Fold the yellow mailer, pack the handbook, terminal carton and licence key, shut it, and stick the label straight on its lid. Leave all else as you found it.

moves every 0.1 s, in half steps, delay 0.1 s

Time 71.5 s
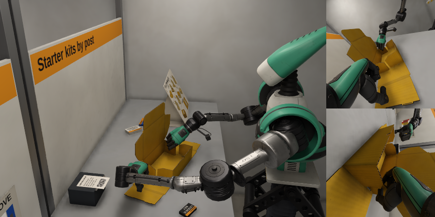C522 R507694579445576534447499415000t517536605i520550607m506546562r490543556l478542551e619667620 L478690499507596528474529408008t516484607i520465572m506457574r490460566l479461560e539636433

L486554476442500516500
L491550485461502512500e489486513
L495546491480502505500
L496544498
L497538502
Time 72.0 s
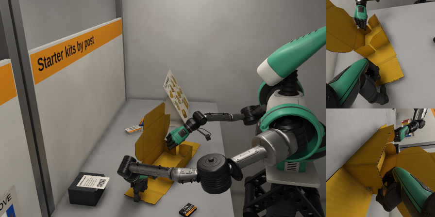C522 R507694579445576534447499415000t517536605i520550607m506546562r490543556l478542551e619667620 L476703493498600493472493404008t516484607i520465572m506457574r490460566l479461560e537634436

L497524502
L499512503
R499528503 L504512511500500500500
L508512521
L509512523
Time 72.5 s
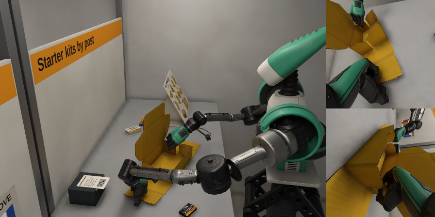C522 R507694579445576534447499415000t517536605i520550607m506546562r490543556l478542551e619667620 L476706494497600493473492404008t516484607i520465572m506457574r490460566l479461560e537635437

L507512519
L507512516
L508510518
L506504515507500496500
L505498513513500495500
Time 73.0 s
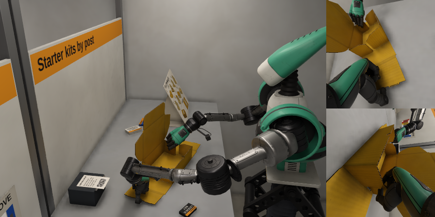C522 R507694579445576534447499415000t517536605i520550607m506546562r490543556l478542551e619667620 L477706496496600493473492404011t515487608i520465572m506457574r490460566l479461560e537635436

L504490511516500493500
L502484511518502494500
L502478511522500494500
L502476511525500492500
L502478511525500492500
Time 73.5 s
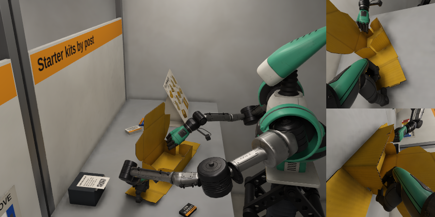C522 R507694580445576534447499415000t517536605i520550607m506546562r490543556l478542551e619667620 L478702497501600508473508404011t516487608i520465572m506457574r490460566l479461560e538637434

L502480511525502492500
L504470514529502490500
L503456517537500487500e502506496
L503448521539500488500
L501446521538500489500
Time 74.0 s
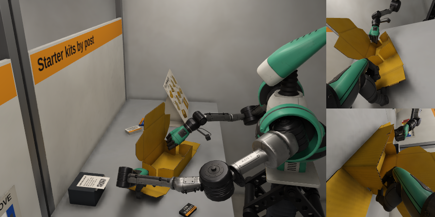C522 R507694580445576534447499415000t517536605i520550607m506546562r490543556l478542551e619667621 L479693500509594533474534410010t516485608i520465572m506457574r490460566l479461560e539639433

L500450519533500490500
L498460515527500491500
L499478510516500495500
hold
hold
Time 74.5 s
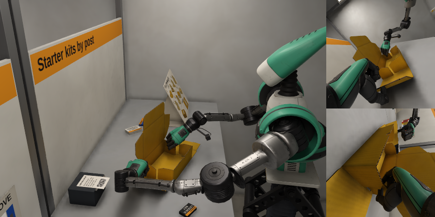C522 R506694580445577534447499415000t517536605i520550607m506546562r490543556l478542551e619667621 L479683503514584552477554419009t517484607i520465572m506457574r490460566l479461560e540641434

hold
L505492516500498500500
L515480529500494500500
L520472537500492500500
L524470544497492499500
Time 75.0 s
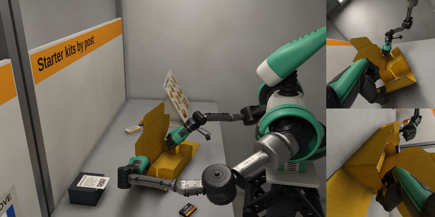C522 R506694580445577534447499415000t517536605i520550607m506546562r490543556l478542551e619667621 L482680507512584552479554418009t516484607i520465572m506457574r490460566l479461560e542640430

L529470560489492502500
L532470574481490504500
L532474581479490503500
L531478579483490503500
L529484580491490501500e488482512
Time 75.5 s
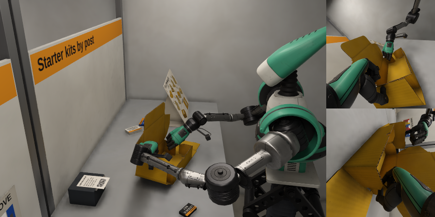C522 R507694580445577534447499415000t517536606i520550607m506546562r490543556l478542551e619667621 L490673524506591541485542410009t516484607i520465572m506457574r490460566l479461560e541636428

L529490576497488499500
L522500564498488501500
L518510550496490500500
L513514541494492501500
L512516539494492501500
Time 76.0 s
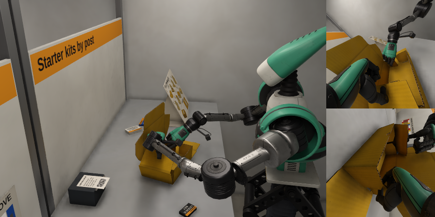C522 R507694580445577534447499415000t517536606i520550607m506546562r490543556l478542551e619667620 L496673539503593538493538408008t516484607i520465572m506457574r490460566l479461560e539634431

L509522534496492500500
L506528526496492500500
L505534520493492500500
L504536519491494501500
L500538516487494501500e488488519
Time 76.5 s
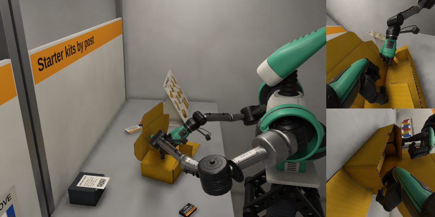C522 R506694580445577534447499415000t517536606i520550607m506546562r490543556l478542551e619667621 L499679545500595532499532405008t516484607i520465572m506457574r490460566l479461560e537634435

L500534512486496499500
L497494502499500498500
L494452490513508499500
L488426468512512500500
L482422450503514501500
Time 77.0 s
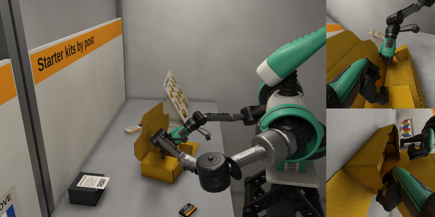C522 R507694580445577534447499415000t517536606i520550607m506546562r490543556l478542551e619667621 L498674543501595532496532405008t516484607i520465572m506457574r490460566l479461560e537632434

L476428435493512500500e505462474
L469440425486508499500
L464462417484500500500
L460486412483490499500
L464500424486488499500
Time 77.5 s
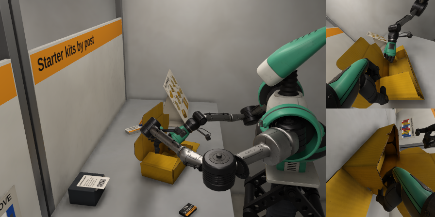C522 R507694580445577534447499415000t517536606i520550607m506546562r490543556l478542551e619667621 L492662524501597523493523403008t516484607i520465572m506457574r490460566l479461560e539625426

L471502443488490500500
L483504471493494500500
hold
hold
hold
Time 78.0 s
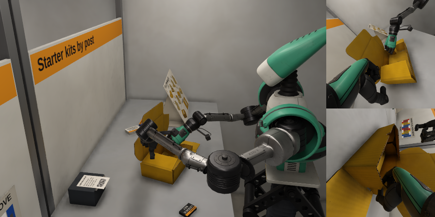C522 R507694580445577534447499415000t517536606i520550607m506546562r490543556l478542551e619667621 L488662516500598518498518402008t516484607i520465572m506457574r490460566l479461560e541623423

Lt500501501i500501504
Lt501505508i501497527
Lt503514515i501474550
Lt502523515i500439547
Lt500522508i495433523
Lt497514501
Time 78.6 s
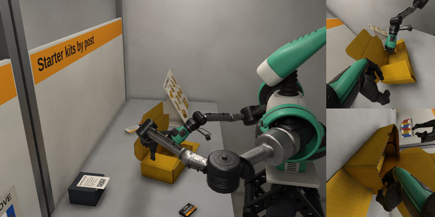C522 R507694580445577534447499415000t517536606i520550607m506546562r490543556l478542551e619667621 L488662516500598518498518402048t518503624i520424628m506457574r490460566l479461560e541623423

Lt497506499i496483496
hold
hold
hold
R498526504 L494512485511512503500t500490501i500505501
